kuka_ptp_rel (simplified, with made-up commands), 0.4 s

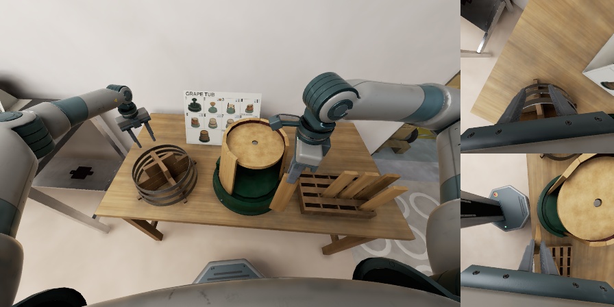R joints 81 48 -75 143 96 -100 25, 379 -208 343, -4 -1 -100, 94 -35 -4, 14. L joints 78 34 -97 54 -87 75 53, 743 365 144, -4 -3 -100, 55 -84 0, 60. Torso joints 788. Base. Head -5 52. Camera 132 -6 786, 61 -5 -79, -8 -100 0

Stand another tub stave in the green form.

R: PTP_REL {A1 1.32, A2 -15.54, A3 -2.10, A4 -8.20, A5 -1.32, A6 0.88, A7 13.26}
R: GRIP(0.3)
L: PTP_REL {A1 0.04, A2 0.05, A3 -0.02, A4 0.18, A5 -0.04, A6 0.00, A7 0.14}
